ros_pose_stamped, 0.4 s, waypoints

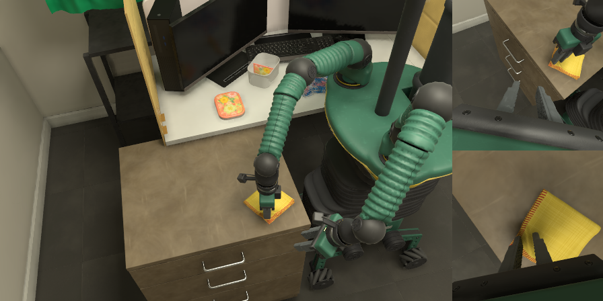R 488 186 -14, 0 0 -100, -24 -97 0, 22. L 436 389 130, 41 -40 -82, -70 -71 0, 34. Base. Camera 671 887 1176, -6 -65 -76, -98 19 -8
right_pose: {position: {x: 0.4882, y: 0.1859, z: -0.0135}, orientation: {x: -0.992, y: 0.122, z: 0.002, w: 0.002}}
right_gripper: {position: 0.0219}
left_pose: {position: {x: 0.4364, y: 0.3887, z: 0.1305}, orientation: {x: 0.882, y: -0.363, z: 0.278, w: 0.114}}
left_gripper: {position: 0.0338}
base: {forward: 0.0000, left: 0.0000, turn_left: 0.000}

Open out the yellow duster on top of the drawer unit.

right_pose: {position: {x: 0.4879, y: 0.1857, z: -0.0161}, orientation: {x: -0.992, y: 0.122, z: 0.003, w: 0.000}}
right_gripper: {position: 0.0187}
left_pose: {position: {x: 0.4366, y: 0.3885, z: 0.1300}, orientation: {x: 0.882, y: -0.363, z: 0.277, w: 0.114}}
